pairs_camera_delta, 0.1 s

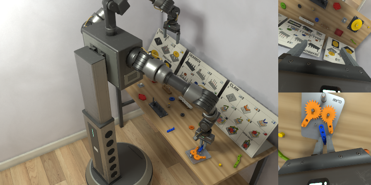R 402 339 1795, 2 77 64, -77 -39 50, 13. L 224 -374 1989, 2 77 64, -66 -47 59, 110. Base. Camera 1449, -2 -77 -64

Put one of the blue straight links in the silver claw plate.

R: position x=-1 y=+6 z=+5 rotation rx=+0.1 ry=+0.0 rz=+0.1 grip=-13 | L: position x=+0 y=+0 z=+0 | base forward=+0 left=+0 turn_left=+0.0
